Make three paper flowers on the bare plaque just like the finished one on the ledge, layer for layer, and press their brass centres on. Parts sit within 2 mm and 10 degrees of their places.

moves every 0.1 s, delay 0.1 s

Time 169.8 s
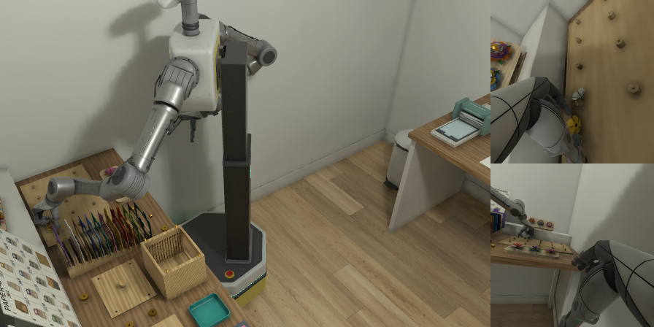C538 R422823715466578448413453488104t509490633i525612635m506613635r489613631e522745780 L306835575498596472590490459021t515475622i517424624m507453580r489457572e405752546

Lt502490500i501505500
Lt501495500i501505500
Lt500499499i500502499m500500499r500500499
Lt500499499i500504498m500500497r500500497
L501498500m500500496
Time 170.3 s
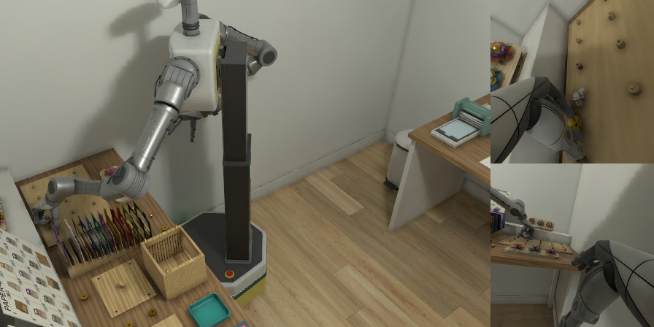C538 R422823715466578448413453488104t509490633i525612635m506613635r489613631e522745780 L307835575498596472590490459012t516469623i518430624m507453580r489457571e405752546

L501495500i500502499r500500497
L501492501t500497500i500502500m500500497r500499497
L501491502t500497499m500500497
L501493501r500499498
Lt500497499i500503499
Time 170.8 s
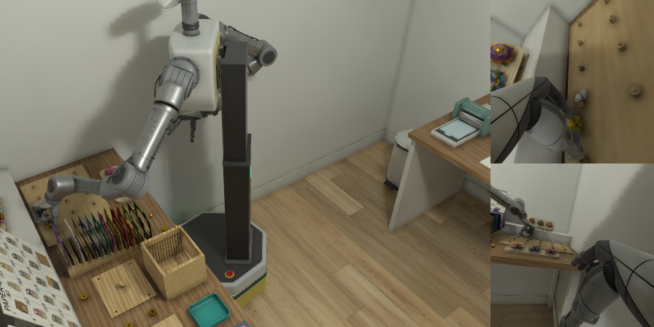C538 R422823715466578448413453488104t509490633i525612635m506613635r489613631e522745780 L307833575498596472590490459011t516469622i518432624m507453575r489456566e405751545

hold
hold
L504491502501500500500
L509483505502501500500e505487490
L520477513503501501500e512486486
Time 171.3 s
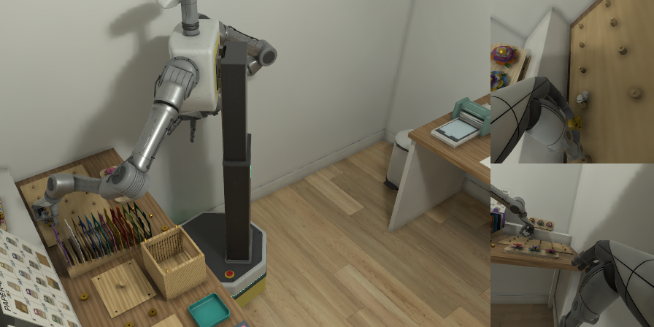C538 R422823715466578448413453488104t509490633i525612635m506613635r489613631e522745780 L307830576498596473590491458011t517469622i518431624m507453574r489455566e405750545

L531477523503501501500
L540481531503501500500
L544487536503501500500
L546491538503501500500
L547493540504501500500
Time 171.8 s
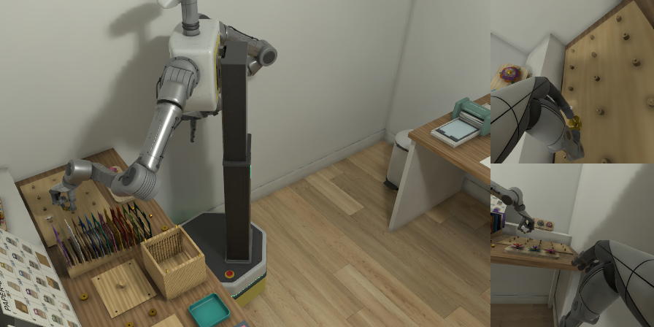C538 R422823715466578448413453488104t509490633i525612635m506613635r489613631e522745780 L325822590496598478590494456011t517469622i518431624m507453574r489455566e415747539

L547496540504501500500
L548499539503501500500
L549500537503501500500
L550500535503501500500
L551501536504501500500
